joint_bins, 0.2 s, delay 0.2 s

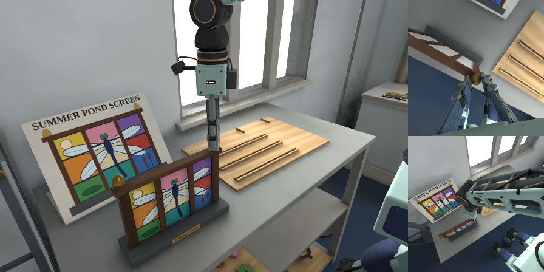R joints -33 22 -12 108 6 50 161, 449 179 215, 0 0 -100, 60 -80 0, 25. Torso joints 380. Base. Camera 83 585 504, 62 -63 -46, -72 -69 -3

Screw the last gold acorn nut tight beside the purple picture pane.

142 127 145 129 120 127 45 66 128 128 128 128
